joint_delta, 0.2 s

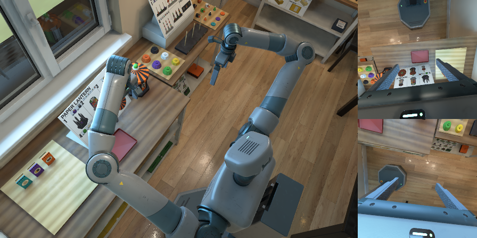R joints 13 112 12 120 -58 100 -148, 360 -483 475, 0 0 -100, 0 -100 0, 128. L joints 109 5 -71 70 -78 115 -108, 600 -34 533, 0 0 -100, 0 100 0, 128. Torso joints 735. Base. Camera 180 402 1490, 18 -47 -87, -86 -51 9

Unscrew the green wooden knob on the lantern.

R498500500497499500497500 L500497499495499500497500 B503499495
